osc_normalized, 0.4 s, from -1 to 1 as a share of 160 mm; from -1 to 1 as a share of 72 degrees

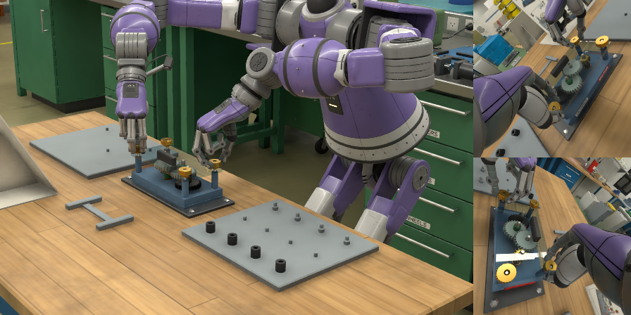R 551 -87 92, 0 -1 -100, 59 81 -1, 15, tips 15 31 124, 25 60 125, 4 61 125, -10 42 56. L 474 91 92, 0 1 -100, -89 45 0, 14, tips 22 -32 124, 25 -63 125, 5 -60 125, -10 -42 56. Base. Camera 1408 1310 662, -59 -73 -34, -78 63 1

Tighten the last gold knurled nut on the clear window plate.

[0.001, 0.001, 0.005, 0.001, -0.002, -0.164, 0.99, 0.000, 0.000, 0.000, 0.000, 0.000, 0.000, 0.000, 0.000, 0.000, 0.000, 0.008, -0.007, -0.001, 0.002, 0.000, -0.001, 0.001, -0.159, 0.99, -0.016, 0.000, 0.002, 0.000, 0.000, 0.000, 0.000, 0.000, 0.000, -0.006, -0.008, -0.007, 0.000, 0.000, 0.000]
